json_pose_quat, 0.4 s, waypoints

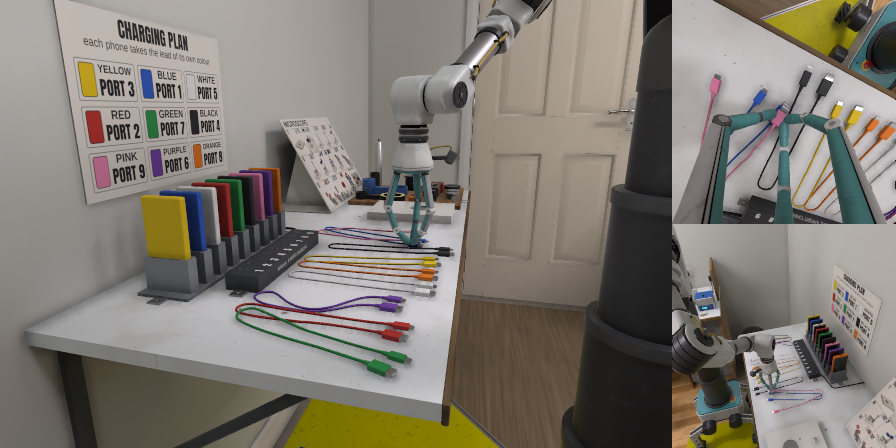R 336 -336 20, 0 0 -100, 8 100 0, 8, tips 0 -19 201, 4 4 199, -6 3 199. Base. Camera 214 562 286, 30 -92 -25, -95 -30 -2
{"arm": {"position": [0.336, -0.336, 0.020], "rotation": [0.001, -0.042, -0.999, 0.002], "gripper": 0.008, "thumb": [0.000, -0.019, 0.201], "index": [0.004, 0.004, 0.199], "middle": [-0.006, 0.003, 0.199]}, "base": [0.000, 0.000, 0.000]}

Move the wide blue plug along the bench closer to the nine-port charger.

{"arm": {"position": [0.346, -0.336, 0.031], "rotation": [0.000, -0.020, -1.000, -0.002], "gripper": 0.014, "thumb": [0.000, 0.006, 0.193], "index": [-0.010, -0.015, 0.190], "middle": [0.007, -0.014, 0.190]}}
